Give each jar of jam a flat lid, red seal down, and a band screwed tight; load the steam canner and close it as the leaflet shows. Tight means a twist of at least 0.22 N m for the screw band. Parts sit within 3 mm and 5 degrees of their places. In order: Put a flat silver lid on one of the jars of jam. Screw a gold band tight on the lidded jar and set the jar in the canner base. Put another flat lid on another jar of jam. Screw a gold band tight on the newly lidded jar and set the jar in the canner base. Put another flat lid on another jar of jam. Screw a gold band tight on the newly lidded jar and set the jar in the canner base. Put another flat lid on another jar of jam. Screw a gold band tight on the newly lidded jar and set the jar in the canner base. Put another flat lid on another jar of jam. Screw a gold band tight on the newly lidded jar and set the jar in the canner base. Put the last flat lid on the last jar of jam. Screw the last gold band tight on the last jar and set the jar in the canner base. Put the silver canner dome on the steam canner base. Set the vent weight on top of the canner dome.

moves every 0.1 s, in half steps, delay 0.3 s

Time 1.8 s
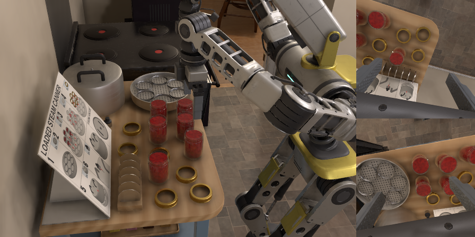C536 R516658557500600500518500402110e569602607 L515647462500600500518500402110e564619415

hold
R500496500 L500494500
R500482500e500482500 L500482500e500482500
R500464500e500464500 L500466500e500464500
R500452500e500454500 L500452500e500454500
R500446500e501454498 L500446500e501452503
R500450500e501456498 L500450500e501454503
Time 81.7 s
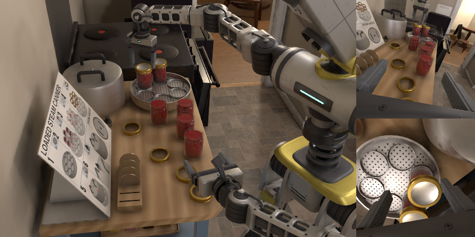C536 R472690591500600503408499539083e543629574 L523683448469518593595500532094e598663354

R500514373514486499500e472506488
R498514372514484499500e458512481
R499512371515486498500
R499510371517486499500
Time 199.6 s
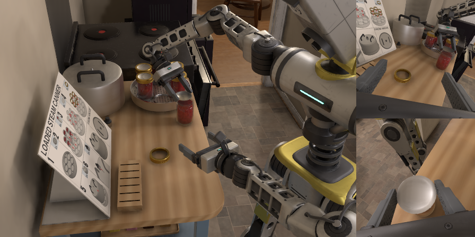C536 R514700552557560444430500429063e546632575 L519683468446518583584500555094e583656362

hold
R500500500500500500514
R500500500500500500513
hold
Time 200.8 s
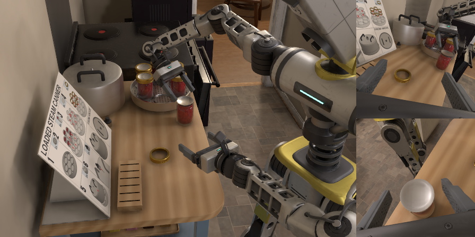C536 R512696552557560444430501429088e546632575 L519683468446518583584500555094e583656362

R466524399534504528500e508504502
R460528393539506536500
R459528391543508541500
R459528391543508541500
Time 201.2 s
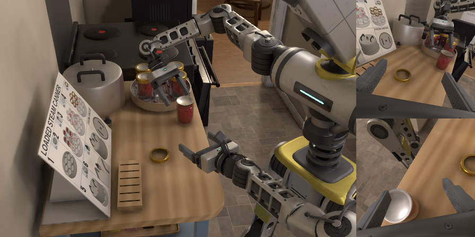C536 R506697537547576455428503430088e547632575 L519683468446518583584500555094e583656362

R458526392540508541500
R459526398537508539500
R469530417530506532500
R479536443523506524500
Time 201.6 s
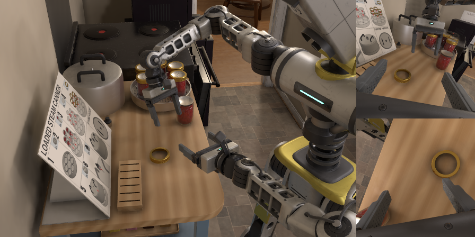C536 R497703514520596481424503435088e538632571 L519683468446518583584500555094e583656362

R488536467514504516500
R493530484506502509500
R499522494
R498514499502500501500
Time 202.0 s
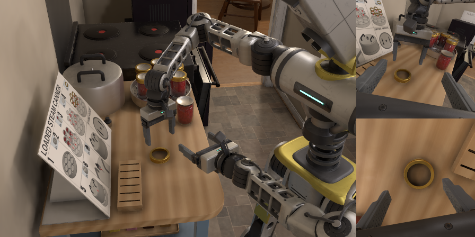C536 R491710500501600498422500438088e524635562 L519683468446518582584500555094e583656362

R499508502
hold
hold
hold
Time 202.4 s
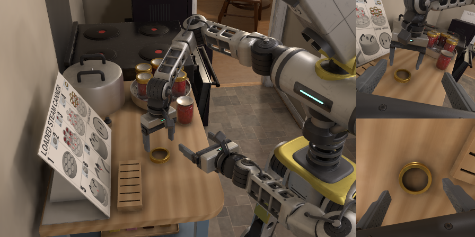C536 R491713500500600500421500438088e523636561 L519683468446518583584500555094e583656362

R501514498
R501530498
R501542498
R500544500
R501538498
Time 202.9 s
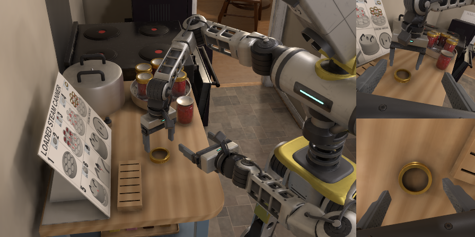C536 R491715500500600500421500438088e522637560 L519683468446518583584500555094e583656362

R500530500
R500520500
R500512500
R500506500
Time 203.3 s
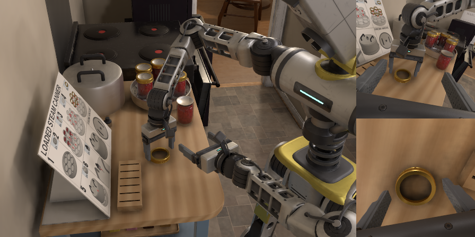C536 R491724499500600500421500438088e520639558 L519683468446518582584500555094e583656362

hold
hold
R500498500500500500469
hold
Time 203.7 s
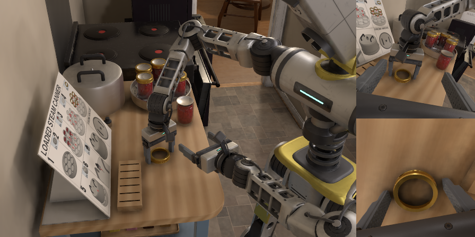C536 R491726499500600500421500438088e520639558 L519683468446518583584500555094e583656362

hold
hold
hold
hold
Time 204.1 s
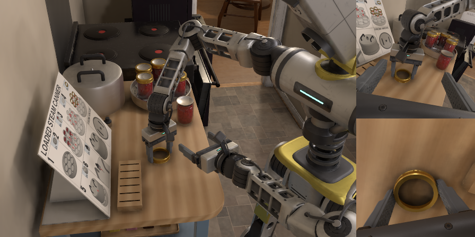C536 R491726499500600500421500438070e520639558 L519683468446518583584500555094e583656362

R500482500
R500458500
R500424500499492502500
R501400506501480503500
R508394521500460504500
R518406544501440506500
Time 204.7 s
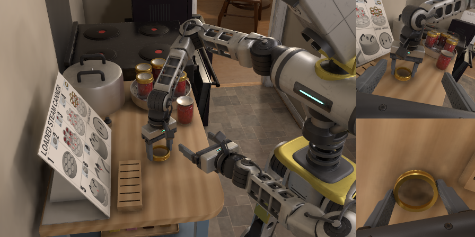C536 R491720499500600500422500438070e522637560 L519683468446518583584500555094e583656362

R533436576503434507500e592482561 Le500498500
R544464604503434507500
R551486616501436506500
R553494620503438507500
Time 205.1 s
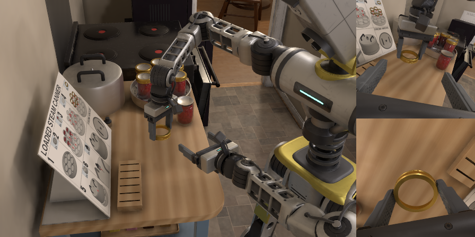C536 R494699506495600499447496415070e535632570 L519683468446518583584500554094e583656362

R555496618505440508500e653484526
R552498614505444508500e645486509
R544500597506456506500e613488496
R535502577505472503500e582490492
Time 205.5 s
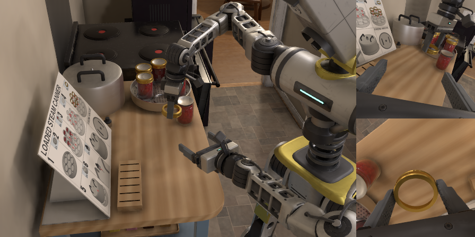C536 R505696530491600497490496401070e567629580 L519683468446518583584500554094e583656362

R523506554503482502500e550496491
R516510535502488501500e532498494
R509510520
R504510509
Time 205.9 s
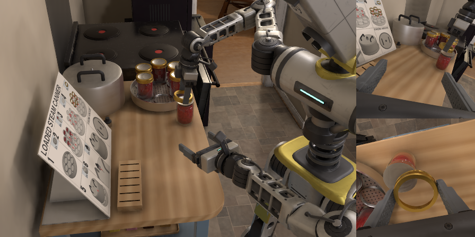C536 R514696549487599497518499402070e587627578 L519683468446518583584500554094e583656362

hold
hold
R500500500
hold
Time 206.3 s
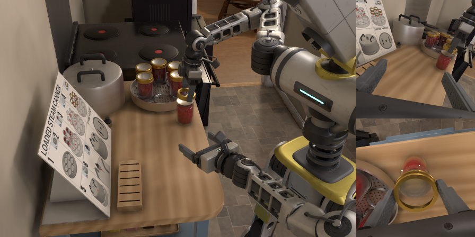C536 R515698553487599497522500402070e589627578 L519683468446518583584500555094e583656362

hold
R497510501500498500500
R497520501
R497522501
R497516501
R496508500
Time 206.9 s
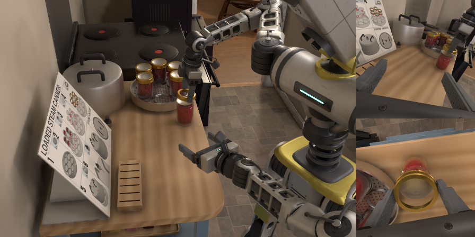C536 R515700553487599497523500403070e588627578 L519683468446518583584500555094e583656362

R492504498
R492502498501500498500
R496502500501500494500
R498502499502500489500
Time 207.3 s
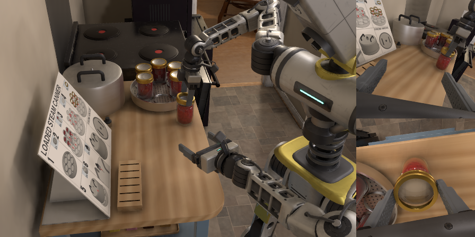C536 R514703553487599497523500403070e586627578 L519683468446518583584500555094e583656362

R498504499504500486500
R500504500504500486500e474500505
R503504499504498490500
R504506500501500494500
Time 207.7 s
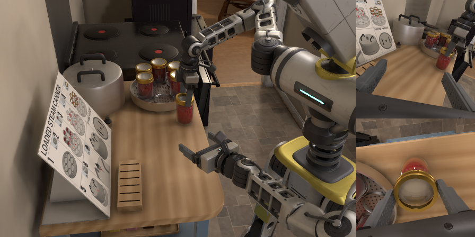C536 R514703553493600498523500403070e580627579 L519683468446518583584500555094e583656362

R502506501
R500504500500500500500
hold
hold
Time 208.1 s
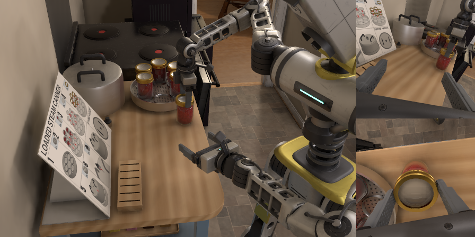C536 R514704553500600500523500403070e577627579 L519683468446518583584500555094e583656362

hold
R500498500500504500500
R500502500500522500500
R501504498500544500500
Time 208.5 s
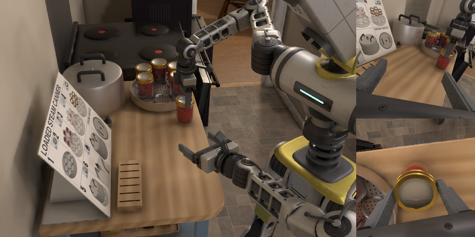C536 R514705553500600500523500403069e577627579 L519683468446518583584500555094e583656362

R501506498500568500500
R501508498500586500500
R501506498500594500500
R499506497500596500500
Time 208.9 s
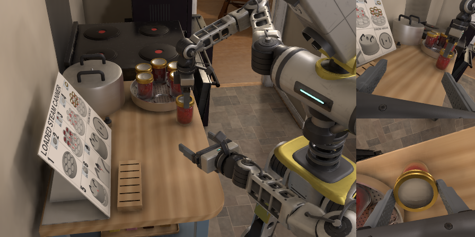C536 R514705553500600500493500400069e577626579 L519683468446518583584500555094e583656362

R499506497500596500500
R499504497500594500500
R499504497498594499500
R499506497498596499500
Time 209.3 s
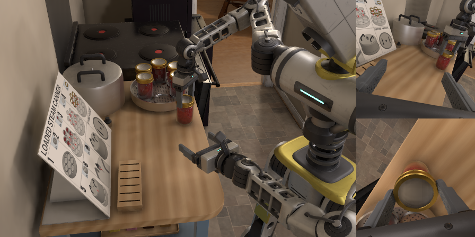C536 R514705553500600500431500428069e577626579 L519683468446518583584500555094e583656362

R498506499500596500500
R498504499500594500500
R498504499500594500500
R498504499500596500500
